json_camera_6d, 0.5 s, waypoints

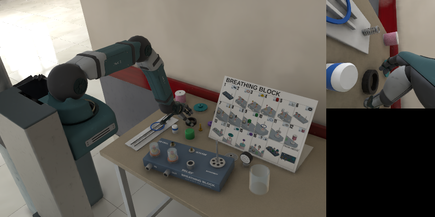R 139 52 1676, 66 59 47, -4 -59 81, 76, tips 15 2 125, 21 93 126, 4 93 125. Base. Camera 996, -12 -83 -54
{"arm": {"position": [0.139, 0.052, 1.676], "rotation": [-0.752, 0.552, 0.359, -0.044, -0.586, 0.809], "gripper": 0.076, "thumb": [0.015, 0.002, 0.125], "index": [0.021, 0.093, 0.126], "middle": [0.004, 0.093, 0.125]}, "base": [0.000, 0.000, 0.000]}

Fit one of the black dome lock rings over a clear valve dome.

{"arm": {"position": [0.140, 0.059, 1.680], "rotation": [-0.752, 0.553, 0.359, -0.045, -0.587, 0.809], "gripper": 0.073, "thumb": [0.015, 0.002, 0.125], "index": [0.022, 0.091, 0.126], "middle": [0.004, 0.091, 0.125]}, "base": [0.000, 0.000, 0.000]}
